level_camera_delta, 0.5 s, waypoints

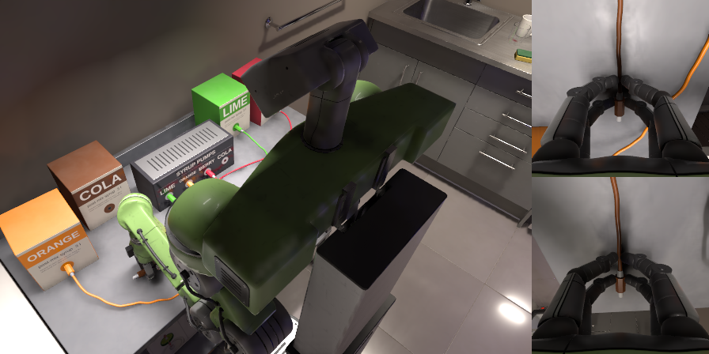R 243 999 1100, 1 100 1, -70 0 72, 2, tips 19 -10 147, 18 8 147, -18 13 145, -18 -14 145. L -285 999 565, -2 100 -2, 62 0 -78, 2, tips 19 8 148, 18 -10 147, -18 -14 146, -18 13 146. Base. Camera 1025, 3 73 68, 100 -4 0

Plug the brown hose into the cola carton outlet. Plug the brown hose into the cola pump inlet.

R452444492499478500498t500531481i500460472m500465478r500535479 L479440541499519501498t500469481i500541472m500536478r500463477 B500500500
